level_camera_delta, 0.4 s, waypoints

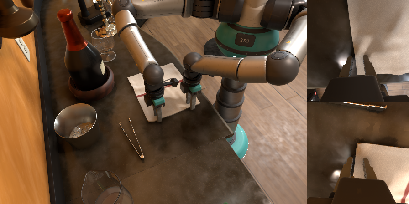R -45 753 552, 0 100 -1, -39 1 92, 23. L 93 757 609, 0 100 0, -38 0 93, 23. Camera 773, -6 77 64, 100 8 0

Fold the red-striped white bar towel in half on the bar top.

R500508500500500500500 L500505500500500500500
